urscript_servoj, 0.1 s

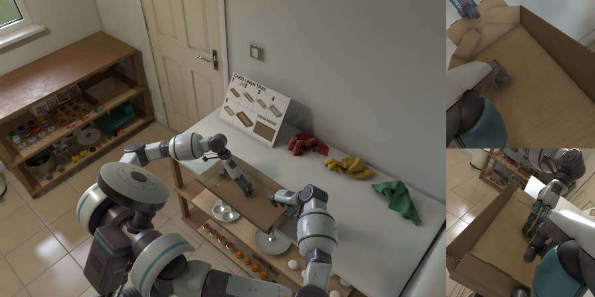R joints 118 64 -82 103 123 -67 -59, 680 -241 889, 0 10 -99, -1 99 10, 27, tips 24 25 133, 25 91 135, 8 54 93. L joints 94 43 -59 103 93 -72 -40, 694 77 797, 1 -2 -100, 1 100 -2, 119, tips 22 45 130, 30 -159 130, 6 -160 131. Torso joints 304. Base. Camera -144 -809 2293, 47 53 -71, 71 -70 -6
servoj([2.0592, 1.1146, -1.4399, 1.7906, 2.1460, -1.1617, -1.0276]) # right
rq_move(198) # right
set_thumb([0.024, 0.025, 0.133]) # right
set_index([0.025, 0.091, 0.135]) # right
set_middle([0.008, 0.054, 0.093]) # right
servoj([1.6371, 0.7533, -1.0346, 1.8009, 1.6264, -1.2629, -0.6967]) # left
rq_move(0) # left
set_thumb([0.022, 0.045, 0.130]) # left
set_index([0.030, -0.159, 0.130]) # left
set_middle([0.006, -0.160, 0.131]) # left
set_torso([0.304])
set_base([0.000, 0.000, 0.0000])

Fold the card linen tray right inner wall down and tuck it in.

servoj([2.0597, 1.1130, -1.4402, 1.7878, 2.1450, -1.1629, -1.0277]) # right
rq_move(200) # right
set_thumb([0.024, 0.026, 0.133]) # right
set_index([0.024, 0.091, 0.135]) # right
servoj([1.6389, 0.7413, -1.0578, 1.7862, 1.6101, -1.2840, -0.7013]) # left
set_thumb([0.022, 0.041, 0.133]) # left
set_middle([0.009, -0.150, 0.138]) # left
set_base([0.000, 0.000, 0.0001])
